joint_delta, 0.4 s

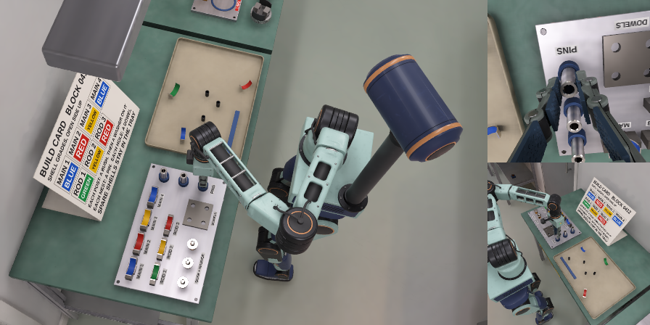R joints -85 80 -89 128 -98 -83 128, 369 138 90, -2 0 -100, -16 99 0, 21. Torso joints 431. Base. Camera 256 789 1641, 0 -43 -90, -97 -21 10

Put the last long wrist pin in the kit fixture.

R503513512501517501497479 B500500500
